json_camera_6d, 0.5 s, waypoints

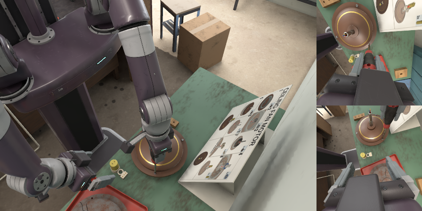R -173 179 691, 39 15 91, 73 54 -41, 94. L -5 142 726, 0 61 80, 41 73 -55, 33. Base. Camera 865, 0 -60 -80
{"right": {"position": [-0.173, 0.179, 0.691], "rotation": [0.555, -0.825, -0.102, 0.734, 0.544, -0.407], "gripper": 0.094}, "left": {"position": [-0.005, 0.142, 0.726], "rotation": [0.912, -0.328, 0.247, 0.411, 0.725, -0.552], "gripper": 0.033}, "base": [0.000, 0.000, 0.000]}

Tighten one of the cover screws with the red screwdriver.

{"right": {"position": [-0.173, 0.179, 0.691], "rotation": [0.556, -0.825, -0.101, 0.734, 0.544, -0.407], "gripper": 0.094}, "left": {"position": [-0.005, 0.148, 0.724], "rotation": [0.934, 0.283, -0.216, -0.356, 0.745, -0.564], "gripper": 0.023}, "base": [0.000, 0.000, 0.000]}
